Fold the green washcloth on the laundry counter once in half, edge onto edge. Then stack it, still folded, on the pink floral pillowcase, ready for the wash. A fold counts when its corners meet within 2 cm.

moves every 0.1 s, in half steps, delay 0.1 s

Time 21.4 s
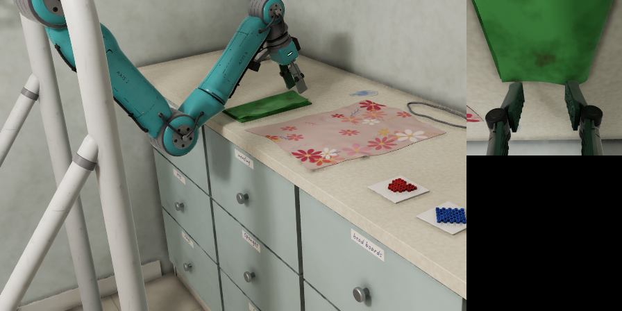C524 R529643681531594517452500588044

hold
hold
hold
R506506501499502504500
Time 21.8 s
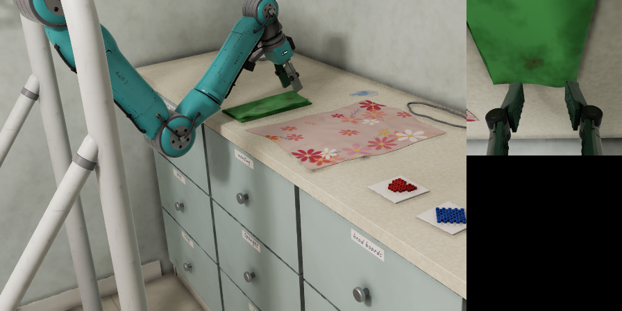C524 R528643682531594517452500588044

R510516502498506508500
R506522501496504507500
R502524500497502505500
R500520500
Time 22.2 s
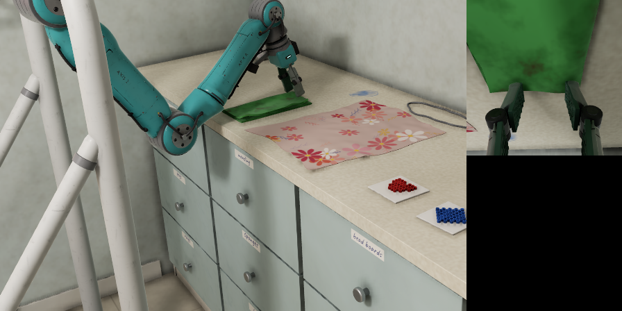C524 R530648683527595514454500589044

R498512498500500500490
R498506498500500500490
R499506496500500500490
R499504494
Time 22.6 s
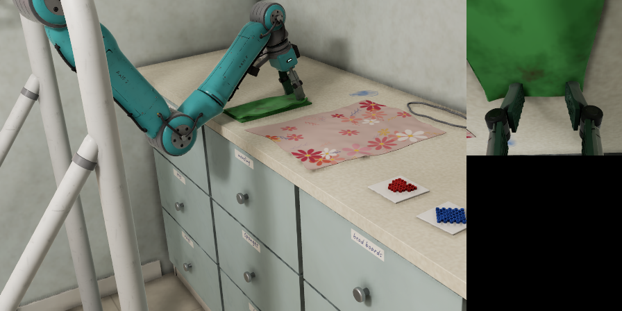C524 R530649683527595514454500589044

R500504492
R500506492500500500490
R502506492500500500490
R502506490500500502490
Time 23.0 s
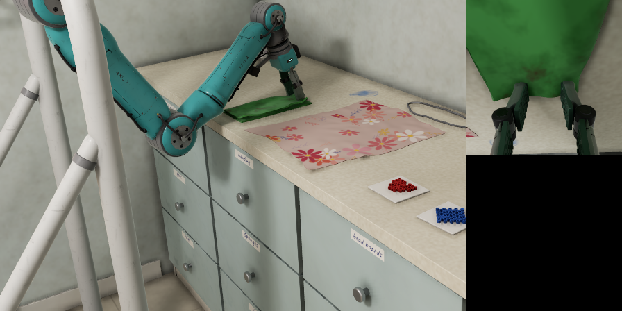C524 R530649682527595514454500589035

R502506488500500502490
R502506488500500500490
R502506490500500500490
R502506490498500500490
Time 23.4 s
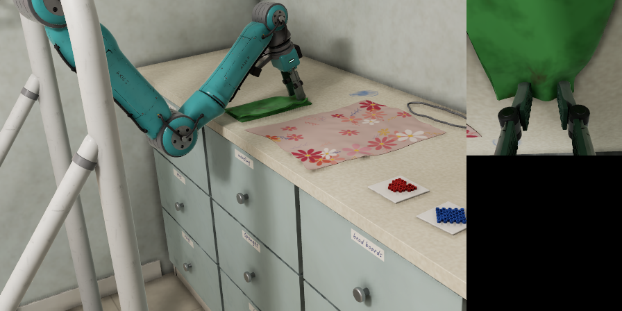C524 R531648680526595515454499589027

R502508488498500500490
R502506490500500500490
R499506496500500500491
R499506496500500500491
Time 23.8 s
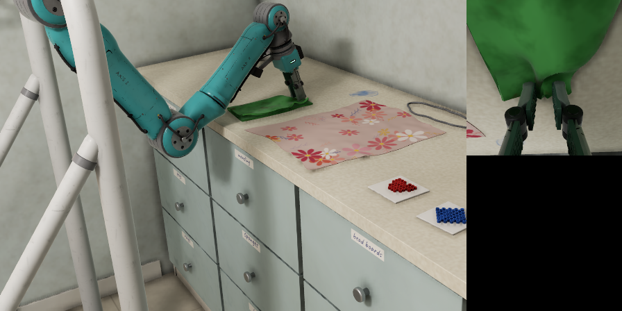C524 R532649679527595514454500589017

R498506498500500500491
R498506498500500500492
R498506500500500500495
R498506500500500502495
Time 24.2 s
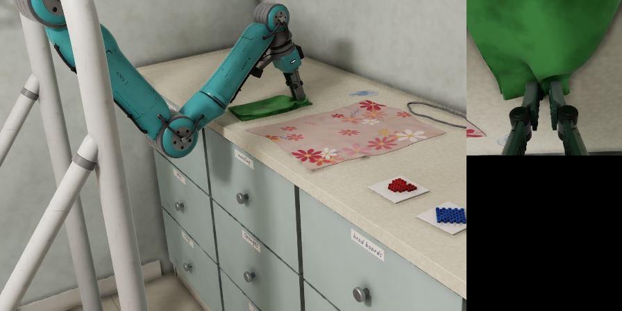C524 R532649679527595514455499589010

R496506499500498502495
hold
hold
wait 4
R506480501503500495500
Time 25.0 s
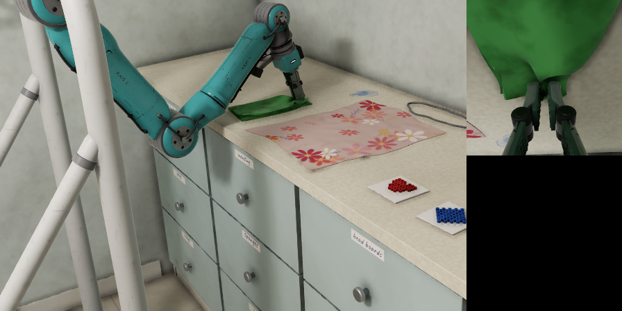C524 R532649679526595514454499589007

R514452503509502488500
R523432499515508487500
R528422492517514489500
R531434478516524493500
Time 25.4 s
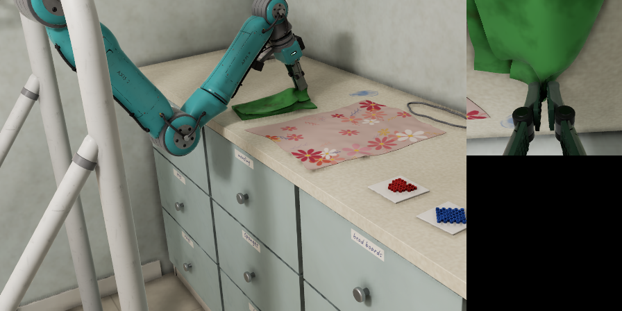C524 R536638679534592521458495591005

R530456465515532497490
R525474458514534501500
R520484453512534502500
R518492455512532502500
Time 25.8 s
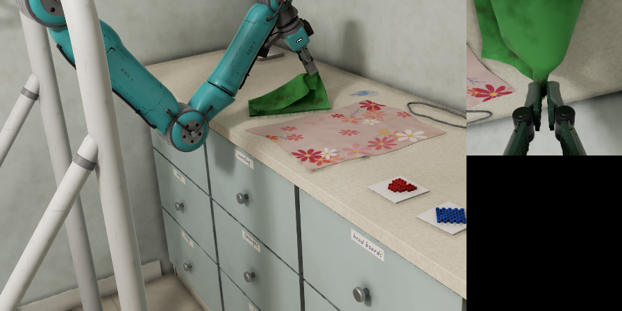C524 R542629671540589522480485597004

R515496460509530504500
R507496477505518503500
R502496492502506500500
hold
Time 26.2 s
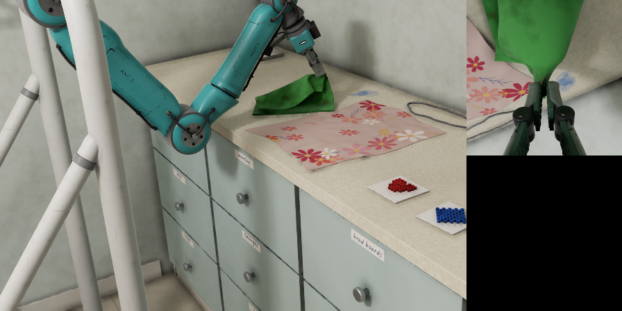C524 R545629664541589520497479598004

hold
hold
R507514506493504503500
R514532511488508508500
R517538514485510511500
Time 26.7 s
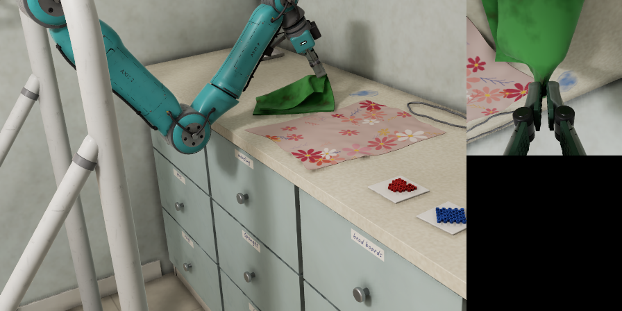C524 R546631666540590516499483598004

R517538514483510511500
R515536515483510511500
R509532514488508510500
R505516507493506505500
